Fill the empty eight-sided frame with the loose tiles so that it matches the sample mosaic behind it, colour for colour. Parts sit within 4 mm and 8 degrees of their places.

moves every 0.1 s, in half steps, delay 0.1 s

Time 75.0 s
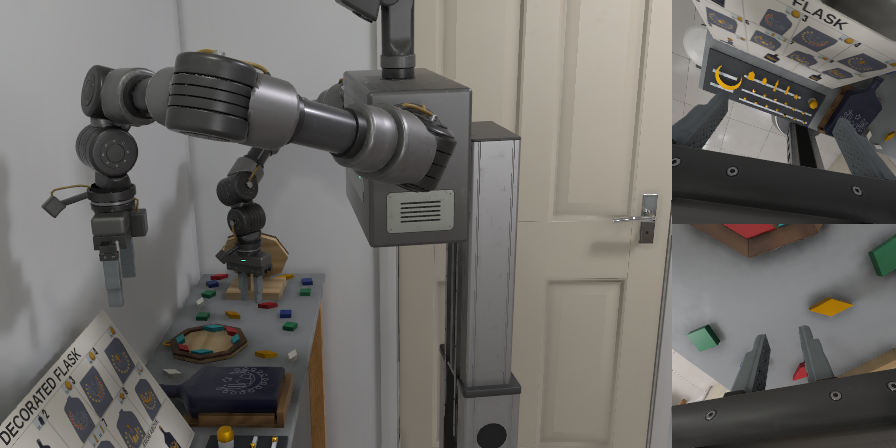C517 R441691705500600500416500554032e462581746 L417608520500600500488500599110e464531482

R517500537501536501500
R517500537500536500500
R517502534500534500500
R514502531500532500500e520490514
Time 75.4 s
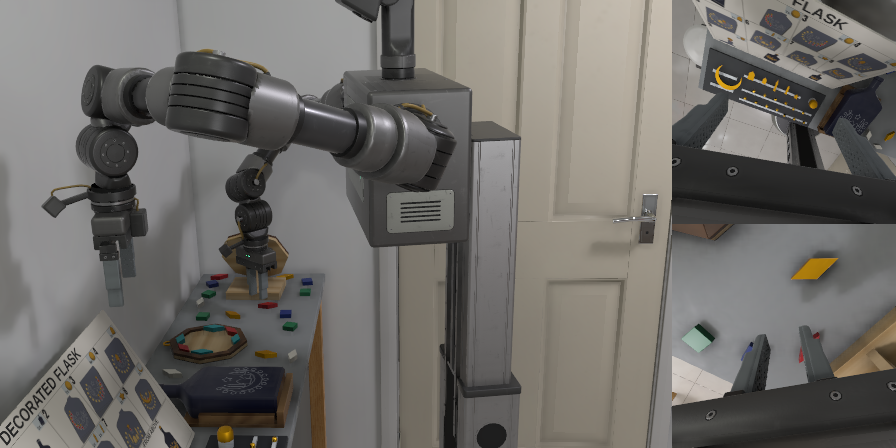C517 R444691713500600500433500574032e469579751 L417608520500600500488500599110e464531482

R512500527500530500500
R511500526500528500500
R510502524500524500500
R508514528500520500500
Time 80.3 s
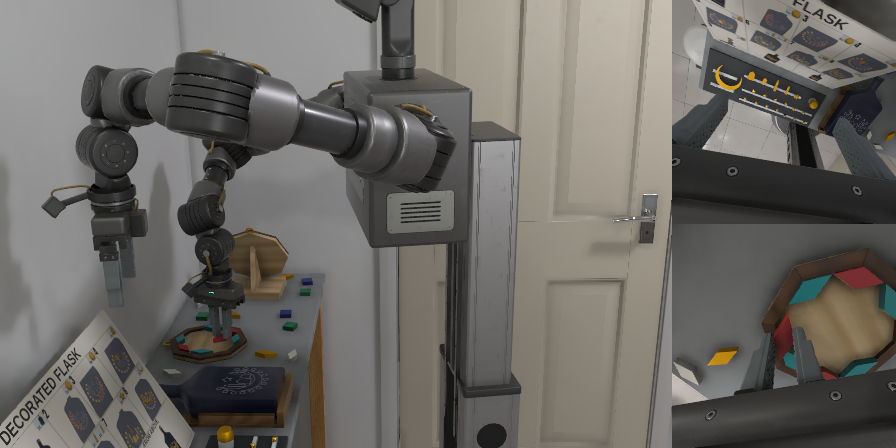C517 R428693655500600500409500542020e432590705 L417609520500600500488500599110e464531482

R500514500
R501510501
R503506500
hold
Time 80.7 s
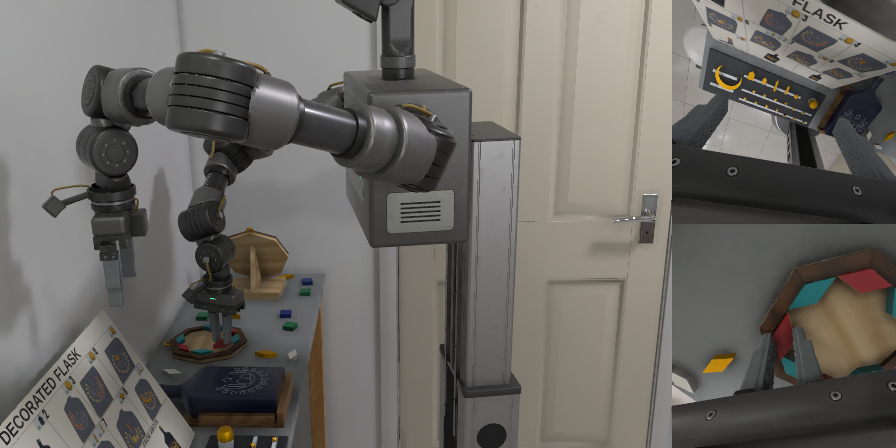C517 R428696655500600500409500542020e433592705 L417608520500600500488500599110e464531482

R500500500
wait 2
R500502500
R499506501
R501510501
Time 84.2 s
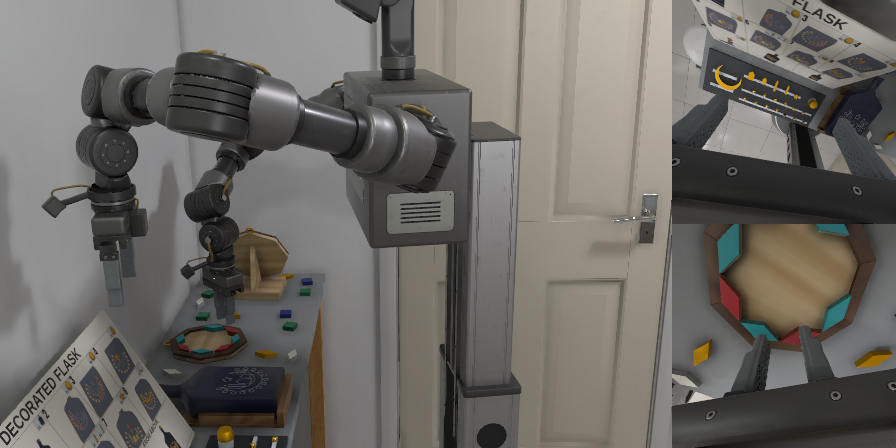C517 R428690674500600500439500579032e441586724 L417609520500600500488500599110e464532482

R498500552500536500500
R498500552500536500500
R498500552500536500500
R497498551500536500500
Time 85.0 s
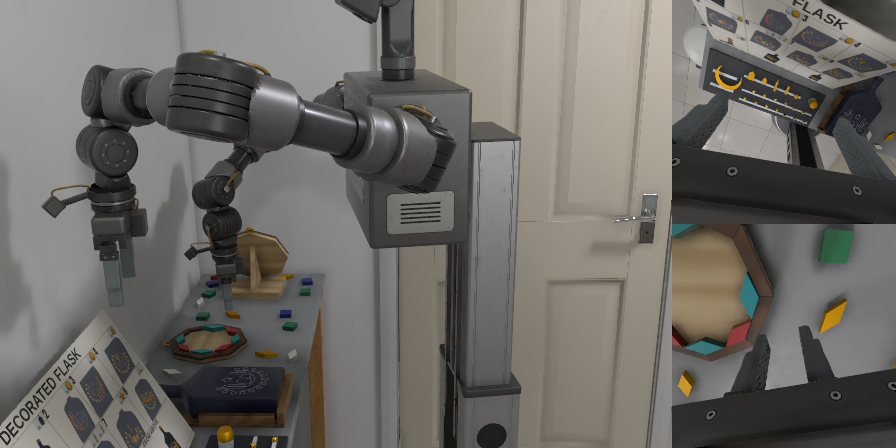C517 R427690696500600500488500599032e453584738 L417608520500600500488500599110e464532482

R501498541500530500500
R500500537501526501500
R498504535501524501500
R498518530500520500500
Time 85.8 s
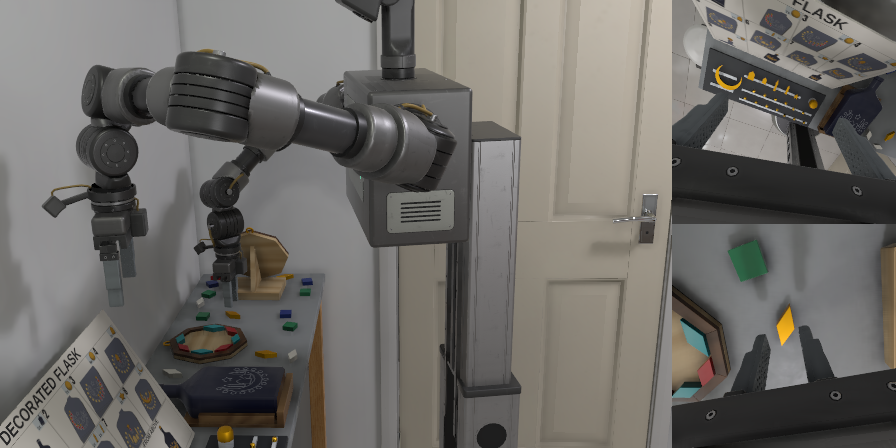C517 R426697709500600500520500598032e458587741 L417608520500600500488500599110e464531482

R501524499
R501516499
R500510500
R500506500
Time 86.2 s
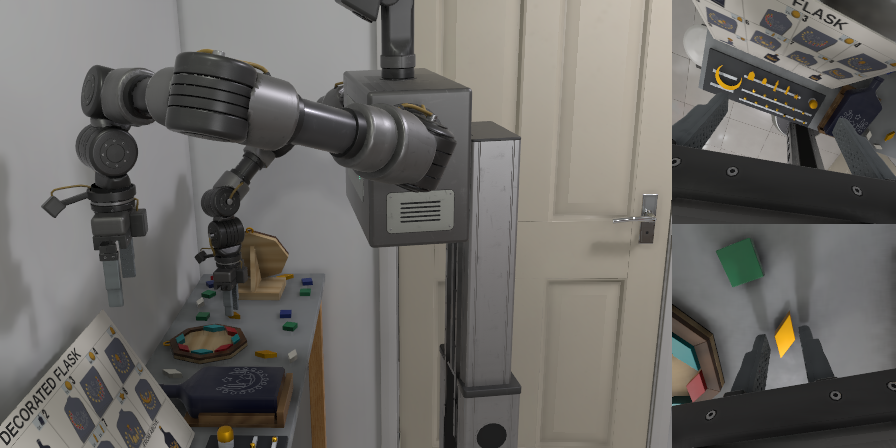C517 R426702709500600500520500598032e457589740 L417608520500600500488500599110e464531482

hold
hold
hold
R500498500500502500483
hold
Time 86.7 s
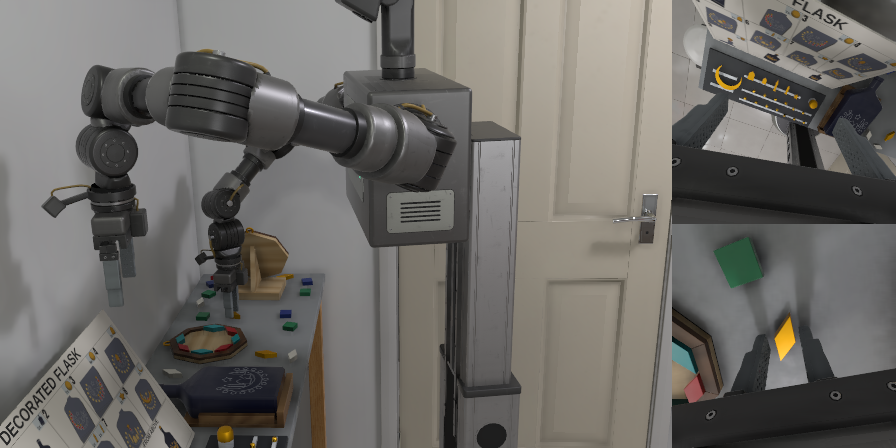C517 R426702709500600500520500598032e457589740 L417608520500600500488500599110e464531482

hold
hold
hold
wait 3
R500492500
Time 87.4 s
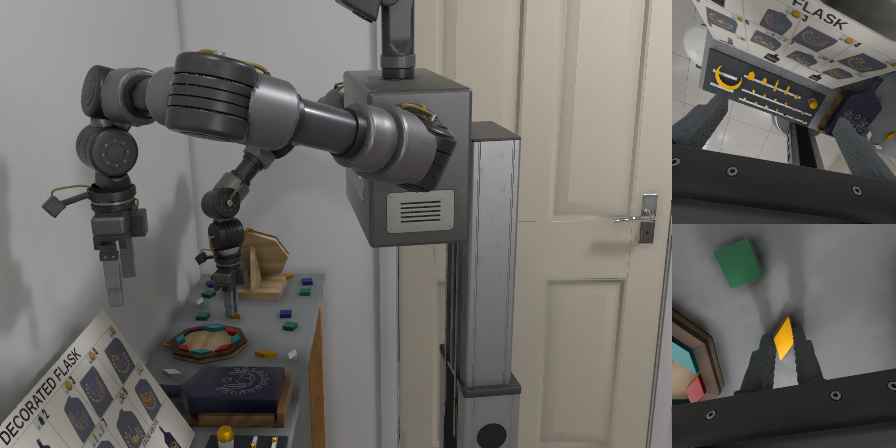C517 R426702709500600500520500598020e457589740 L417608520500600500488500599110e464531482

R503482500
R501466499
R500456494500498500500e500470511
R492454474500490500500
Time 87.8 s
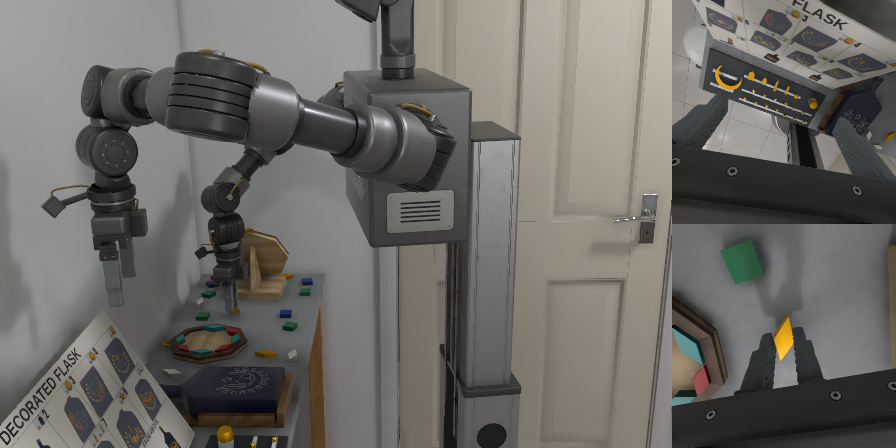C517 R426696709500600500520500598020e458586742 L417609520500600500488500599110e464531482

R482462450500480500500
R474476433500474500500
R471488428501474499500
R471496430501474499500
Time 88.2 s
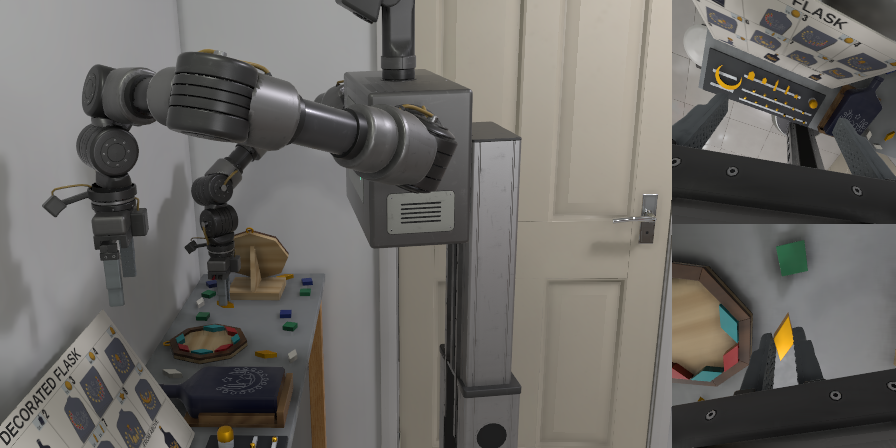C517 R422690697500600500504500600020e451584736 L417608520500600500488500599110e464531482

R473498435500474500500
R477498442500476500500
R478496443500478500500e464498454
R479498447500480500500e467498457
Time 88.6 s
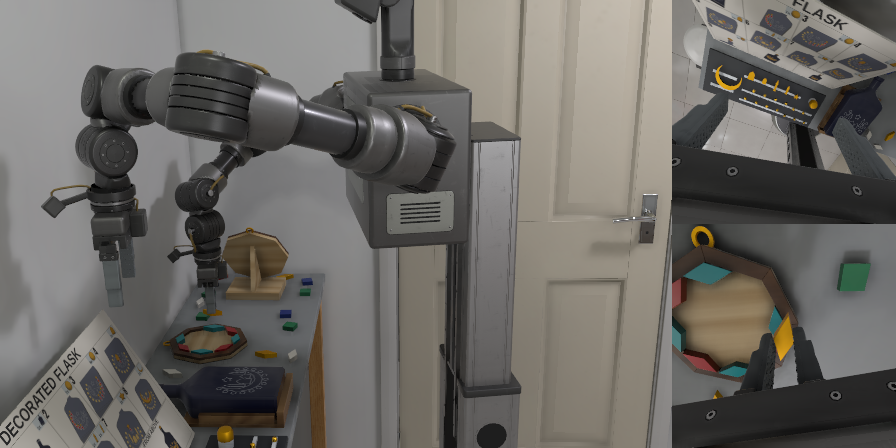C517 R416690684500600501486499599020e443585726 L417608520500600500488500599110e464531482

R481498449500480500500e471500459
R481498455500482500500e475502463
R482498459500484500500
R486500463500486500500
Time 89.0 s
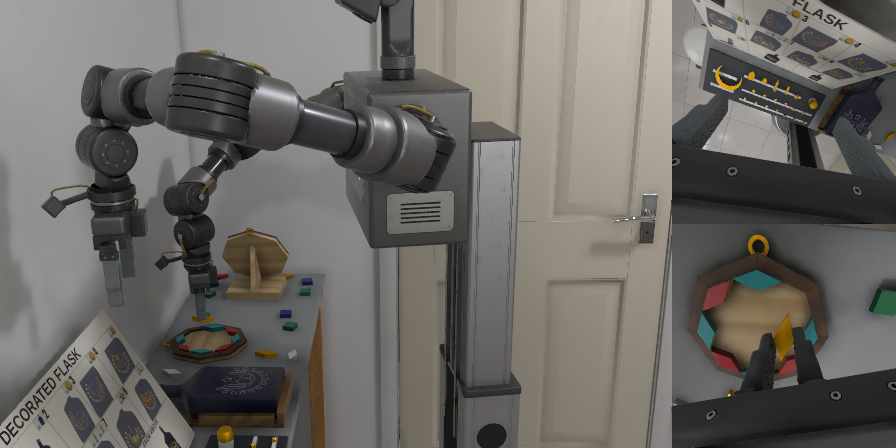C517 R412689674500600501473499596020e437586718 L417609520500600500488500599110e464532482

R489502466500488500500
R492510474500490500500
R493520484
R497524491499498501500
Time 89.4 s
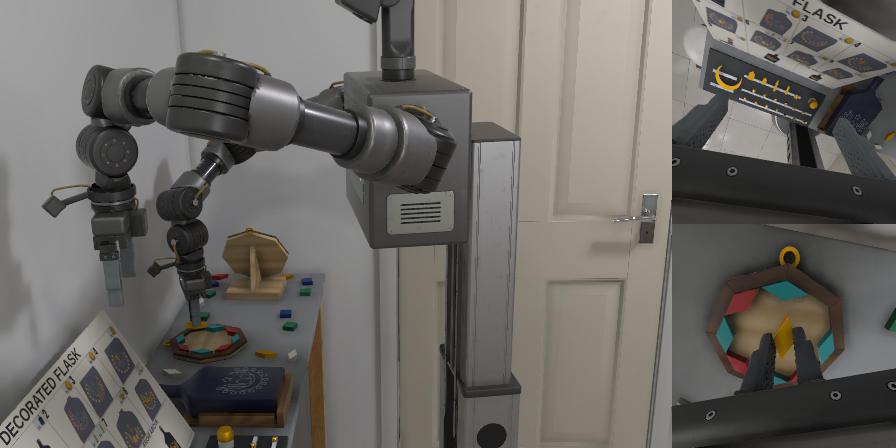C517 R410691668500600501466499594020e434588712 L417608520500600500488500599110e464532482

R500524497
R500518500
R500512500500500500500
R500508500
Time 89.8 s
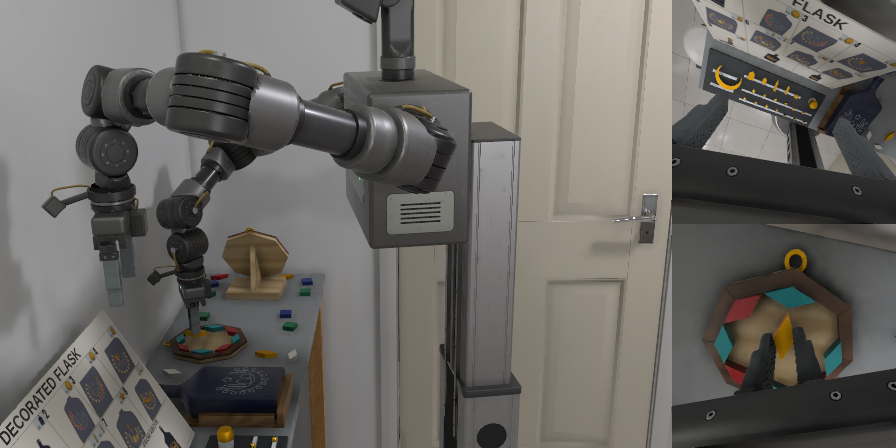C517 R410695668500600500466500594020e435590711 L417608520500600500488500599110e464532482

R500506500
R500504500
hold
hold
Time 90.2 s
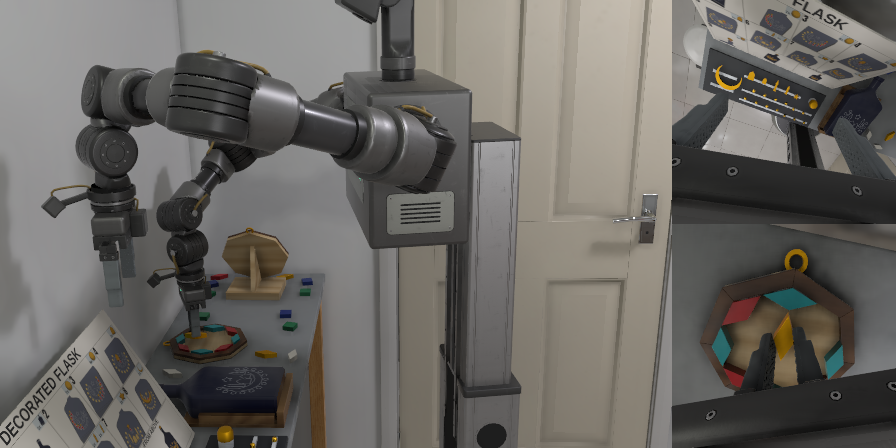C517 R410696668500600500466500594020e435591710 L417608520500600500488500599110e464532482

hold
R501502499
R501504499
R500508500
R500512500
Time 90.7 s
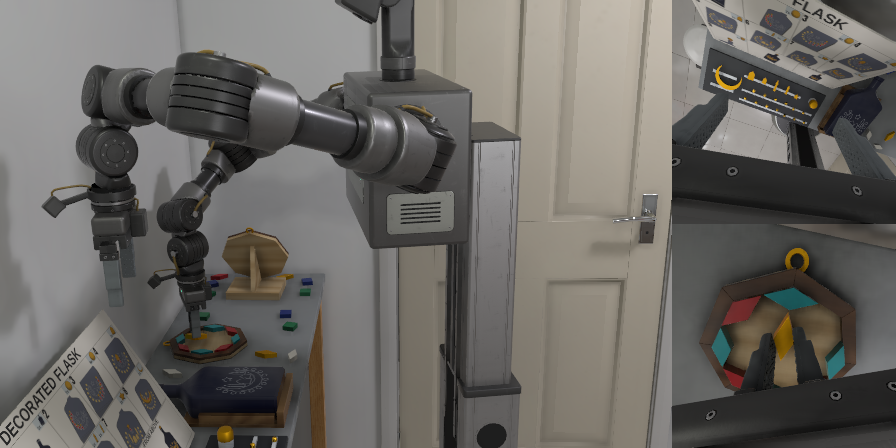C517 R410697668500600500466500594020e435592710 L417608520500600500488500599110e464532482

R501512501
R501510501
R501508501
R501506499
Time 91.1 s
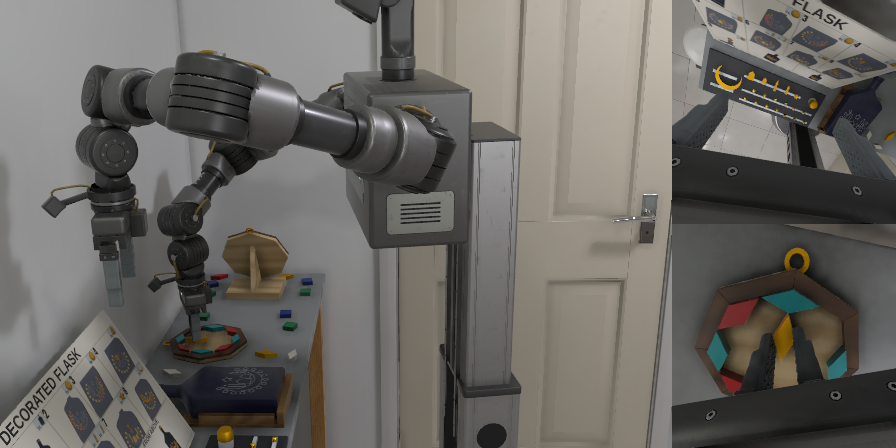C517 R410700668500600500466500594020e435593710 L417608520500600500488500599110e464532482

R500502500
hold
hold
R500500500
R500498500
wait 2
R500500500
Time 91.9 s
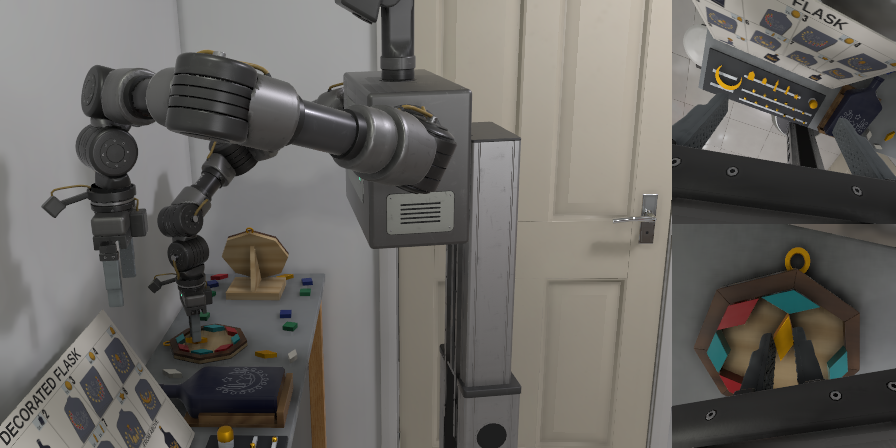C517 R410700668500600500466500594020e435593710 L417608520500600500488500599110e464532482

hold
hold
hold
R500500497
R500500497500502500500
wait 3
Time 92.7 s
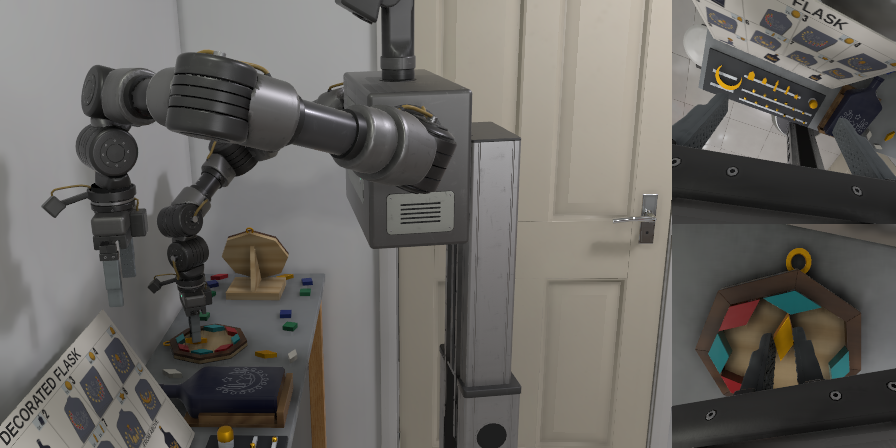C517 R410700667500600500467500594020e435593709 L417608520500600500488500599110e464532482

hold
hold
R501500501
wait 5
R500500500500500500515
R500500500500500500512
hold
hold
hold
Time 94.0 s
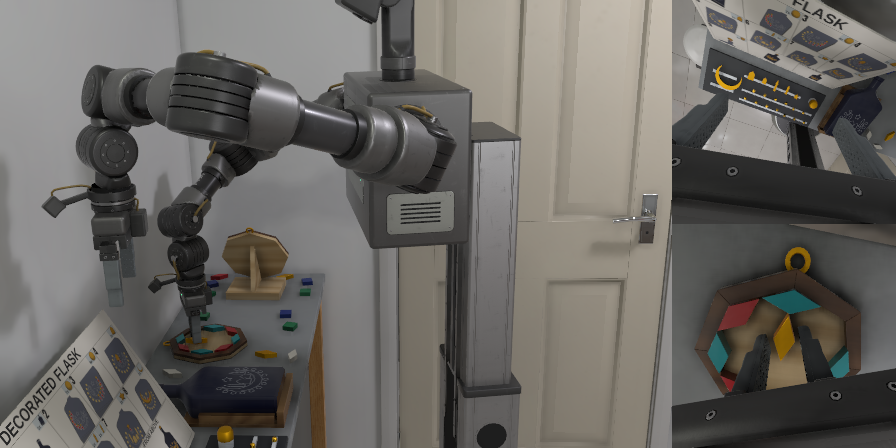C517 R410700667500600500467500594032e435593709 L417608520500600500488500599110e464532482

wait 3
R500492500
R500482500
R501468499e496474507
R511460494
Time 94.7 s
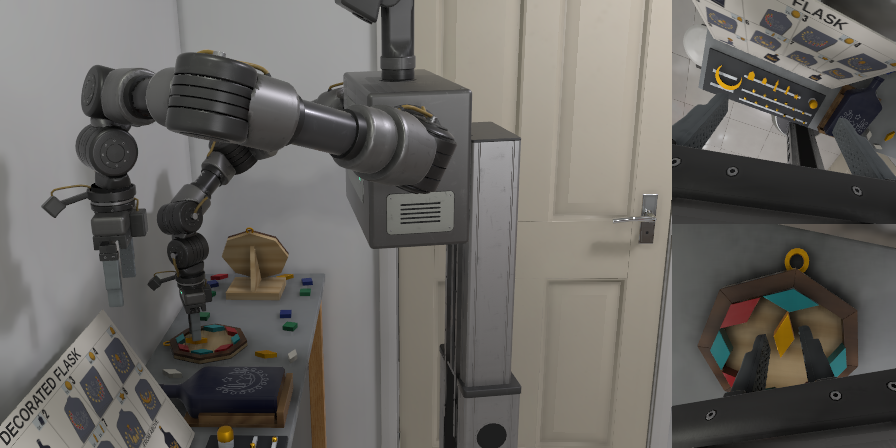C517 R410696667500600500467500594032e435591710 L417608520500600500488500599110e464531482

R534464486500502500500
R563476478500504500500
R581486471500506500500
R588492467500508500500
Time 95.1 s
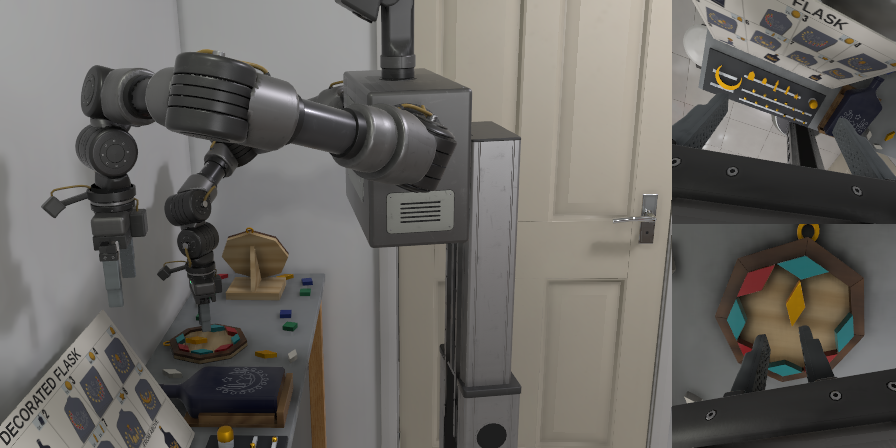C517 R421690663499600500469500595032e436589713 L417609520500600500488500599110e464531482

R588498467500508497500e499516490
R584502469500508497500e496516484
R578504471500506500500
R571502475500506500500
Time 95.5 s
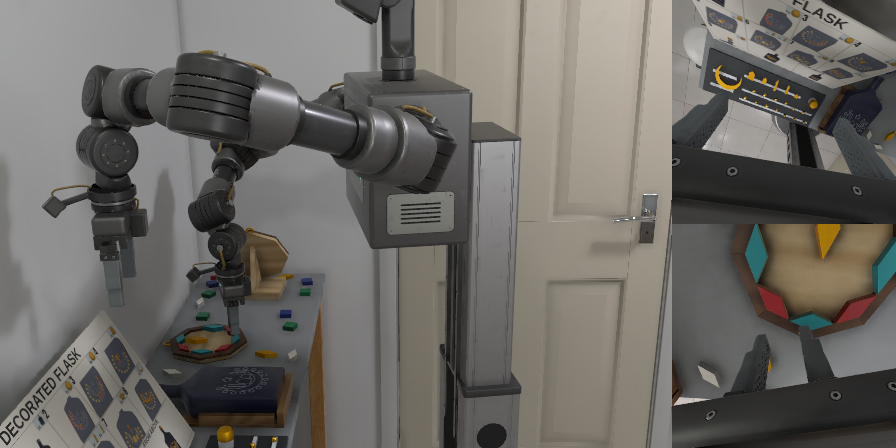C517 R439690657499600500475500597032e435593711 L417608520500600500488500599110e464532482

R568504478500506500500
R561508480
R548520484499502499500
R533530488500502497500
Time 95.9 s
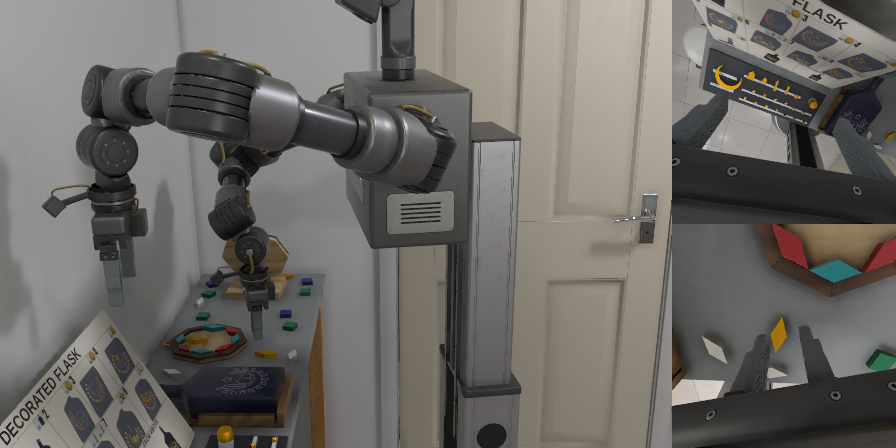C517 R452693652499600500478500597032e436599706 L417608520500600500488500599110e464532482

R517536495501502499500
R507534499
R501530501
R500524500
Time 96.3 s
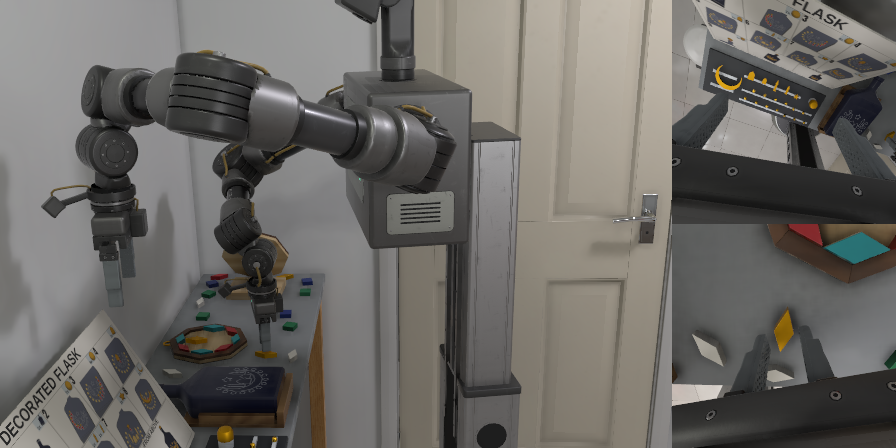C517 R454700652500600501478499598032e438604705 L417609520500600500488500599110e464532482

R500516500
R499508499
hold
hold
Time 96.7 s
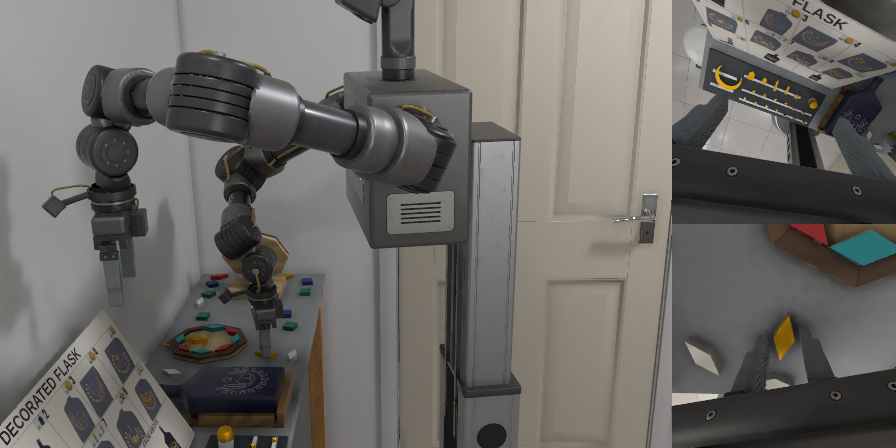C517 R453702652500600501478499598032e439606705 L417609520500600500488500599110e464532482

hold
R501500501500500500483
Re497494500
hold
hold
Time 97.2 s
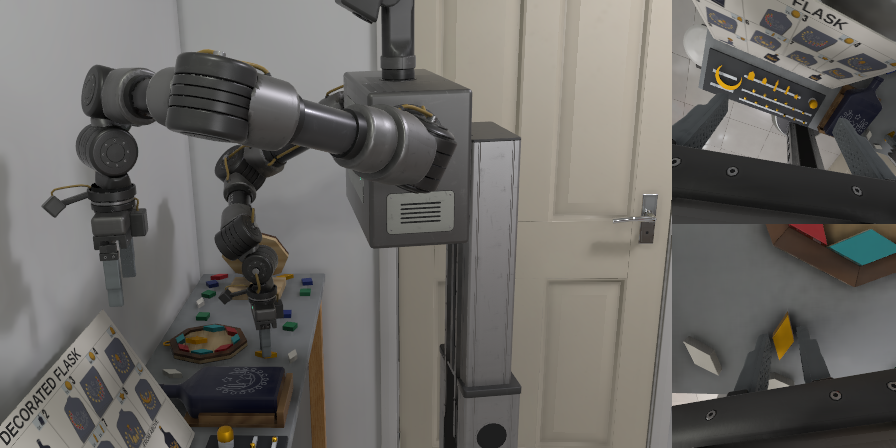C517 R454702652500600501478500598020e438605705 L417608520500600500488500599110e464531482

hold
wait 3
R500492500
R499480499
R497462497
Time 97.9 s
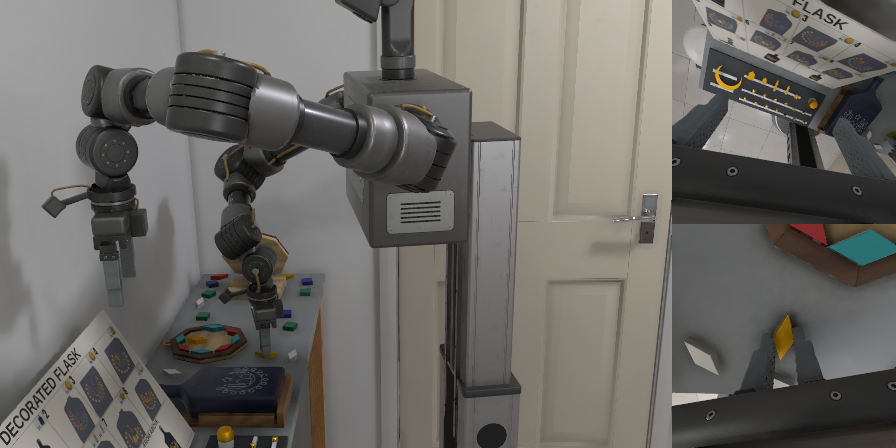C517 R454701652500600500478500598020e438604705 L417608520500600500488500599110e464531482

R493450501
R474452514500496500500
R453464523500494500500
R442480529500492500500
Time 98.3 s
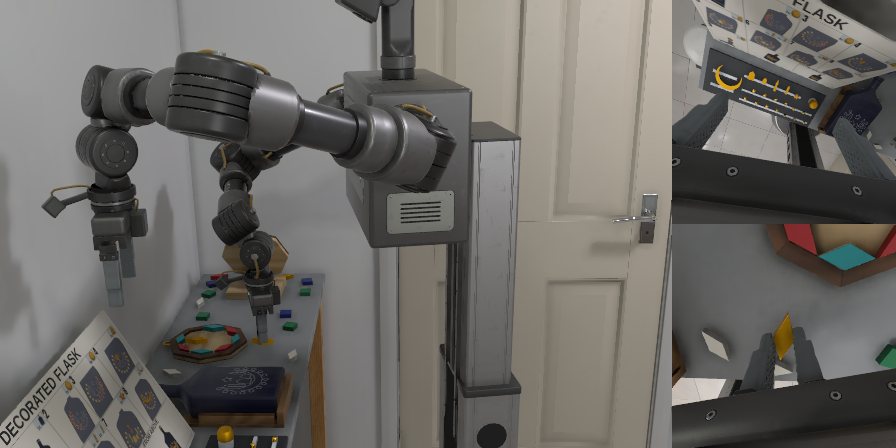C517 R450691653500600500477500597020e436597708 L417609520500600500488500599110e464531482

R439490532500492500500
R443496533500494500500e504474527
R447496529500494500500e503476523
R452496528500494500500e504480518
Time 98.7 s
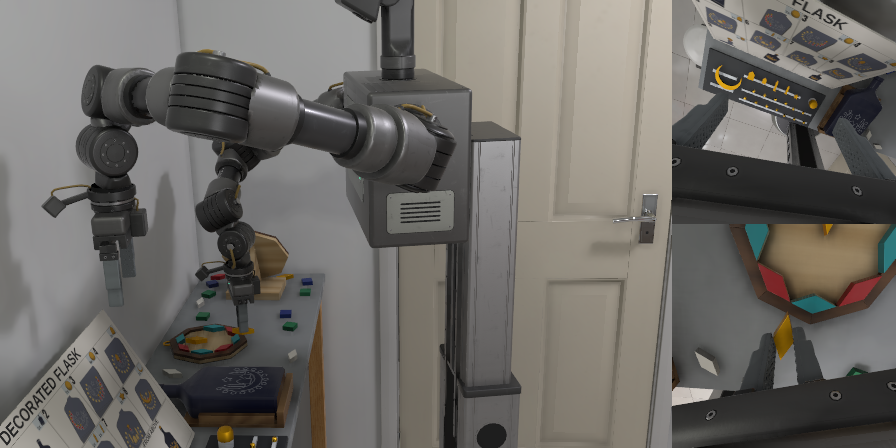C517 R438689660500600500472500596020e437591714 L417609520500600500488500599110e464531482

R457498525500494500500e504486516
R459498524500494503500e504488513
R462502521500494503500e501492510
R469510517
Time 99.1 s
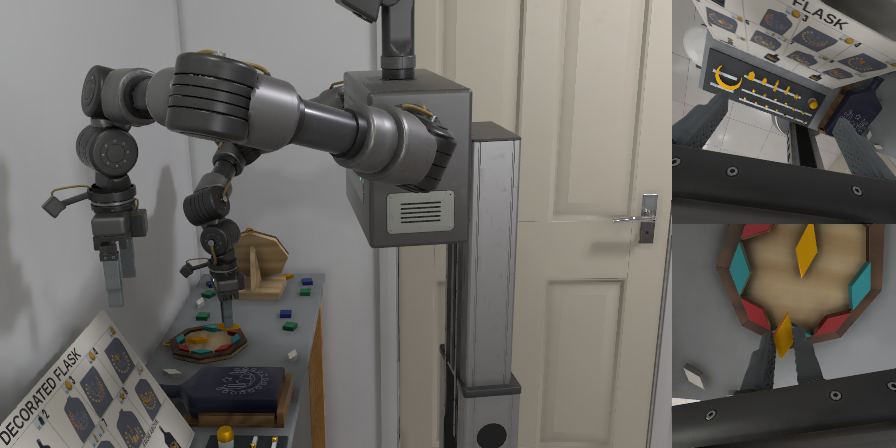C517 R428689665499600500467500595020e437588717 L417608520500600500488500599110e464531482

R480518511500498500500
R490522507
R497524503
R501520501
